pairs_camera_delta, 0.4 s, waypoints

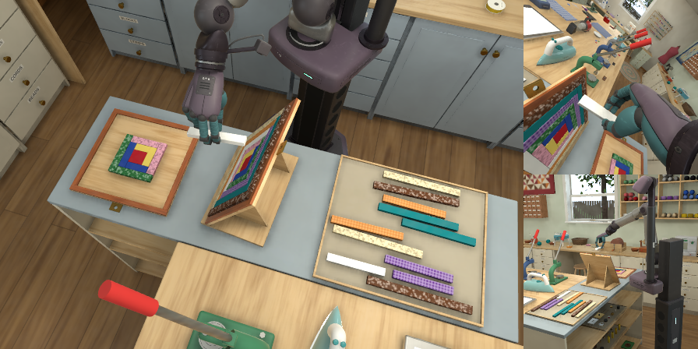R -99 -91 831, 0 59 81, -22 79 -57, 17, tips 15 31 124, 23 63 125, 6 63 125, -10 43 56, -22 42 51. Base. Camera 1894, 1 -45 -89

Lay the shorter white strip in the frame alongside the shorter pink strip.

position x=-100 y=-21 z=+109 rotation rx=-3.5 ry=-1.5 rz=+2.3 grip=-15 thumb thumb_x=+1 thumb_y=+12 thumb_z=-3 index index_x=+0 index_y=-4 index_z=-1 middle middle_x=+0 middle_y=-5 middle_z=-2 ring ring_x=+0 ring_y=+0 ring_z=+0 little little_x=+0 little_y=+0 little_z=+0 | base forward=+0 left=+0 turn_left=+0.0
